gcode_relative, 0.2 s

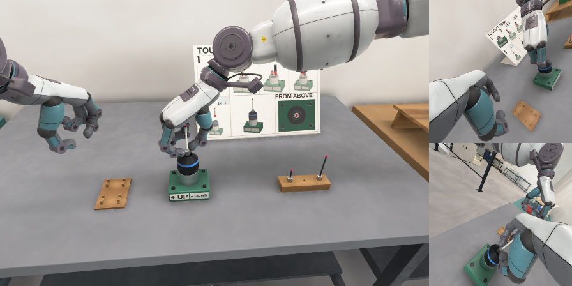R 758 58 969, 0 5 -100, 8 100 5, 1, tips 18 42 132, 29 71 135, 9 56 79. L 839 269 1015, 0 0 -100, -68 73 0, 13, tips 24 -35 133, 26 -82 136, 9 -55 93. Camera 298 224 1343, 72 -38 -58, -46 -89 1

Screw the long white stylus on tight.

T1 G91 G1 X0.1 Y0.1 Z0.0 A0.0 B0.0 C0.0 S8.6
T1 M100 (thumb) 2.4 -6.9 1.1
T1 M100 (index) -1.0 7.8 -0.9
T1 M100 (middle) 0.0 -1.1 4.0
T2 G91 G1 X0.1 Y0.1 Z0.0
